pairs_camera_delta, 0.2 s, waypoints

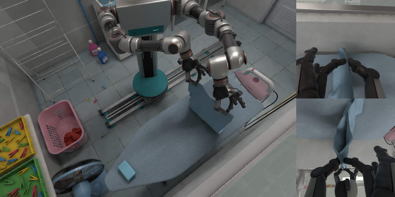R 259 -88 860, 45 79 41, 77 -58 28, 0, tips 0 -16 144, 23 78 145, 0 1 139, -23 78 145. L 372 60 773, 35 86 39, -88 44 -18, 1, tips 0 13 143, 23 -78 145, 0 -6 141, -23 -78 145. Base. Camera 1913, -7 -47 -88

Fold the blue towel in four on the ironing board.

R: position x=-41 y=+56 z=+42 rotation rx=-6.0 ry=-7.4 rz=+4.3 thumb thumb_x=+0 thumb_y=+29 thumb_z=-16 index index_x=+0 index_y=+0 index_z=+0 middle middle_x=+0 middle_y=-27 middle_z=-17 ring ring_x=+0 ring_y=+2 ring_z=-1 | L: position x=-40 y=+56 z=+42 rotation rx=-6.7 ry=-7.8 rz=+4.5 grip=-1 thumb thumb_x=+0 thumb_y=-27 thumb_z=-15 index index_x=+0 index_y=+0 index_z=-1 middle middle_x=+0 middle_y=+31 middle_z=-20 ring ring_x=+0 ring_y=+0 ring_z=+0 | base forward=+0 left=+0 turn_left=+0.0
